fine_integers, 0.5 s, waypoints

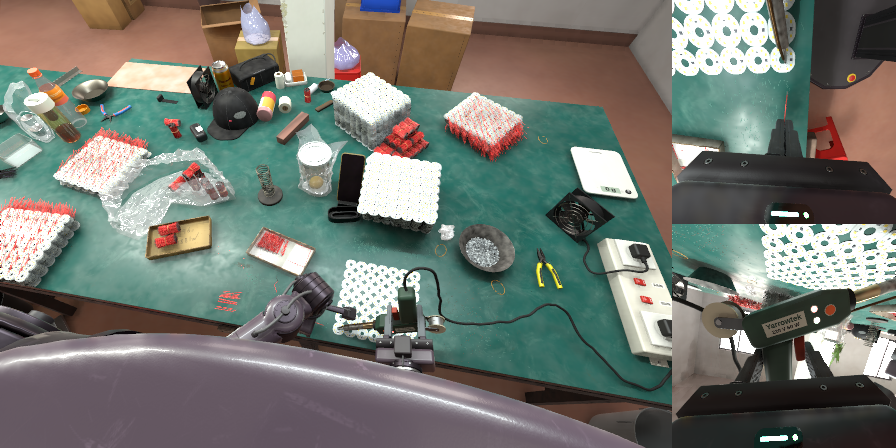R 338 -96 893, 97 5 -23, -12 95 -30, 54. L 304 129 785, 0 14 -99, -99 11 1, 0. Base. Head 12 58. Camera 120 14 1567, 52 11 -85, 21 -98 0
33804,-9561,89291,-3241,17729,-1833,5419,30401,12917,78547,-20287,22660,1610,44,0,0,0,2096,10110

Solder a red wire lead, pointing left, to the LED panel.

33780,-9539,89351,-3258,17707,-1846,4436,29498,10159,77964,-22297,20476,1769,0,-17,-17,5,2082,10103
